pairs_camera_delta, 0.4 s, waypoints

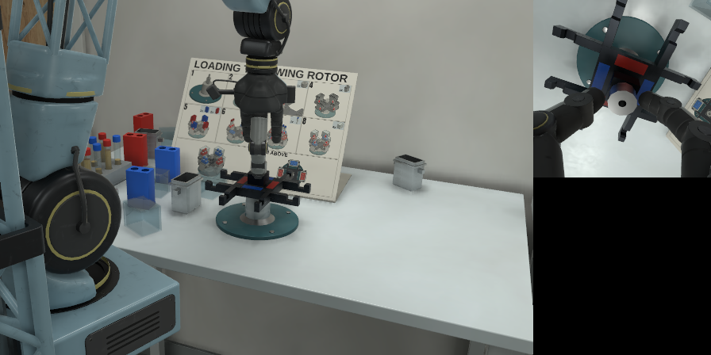R -14 -32 1157, -3 94 35, 4 -35 94, 37, tips 0 -31 176, 30 125 157, 0 29 178, -30 124 157. Base. Camera 514, 3 -93 -36

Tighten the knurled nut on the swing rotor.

position x=-1 y=+0 z=+0 rotation rx=+0.1 ry=+0.0 rz=+0.1 grip=-7 thumb thumb_x=+0 thumb_y=+5 thumb_z=+0 index index_x=+0 index_y=+0 index_z=+0 middle middle_x=+0 middle_y=-4 middle_z=+0 ring ring_x=+0 ring_y=+0 ring_z=+1
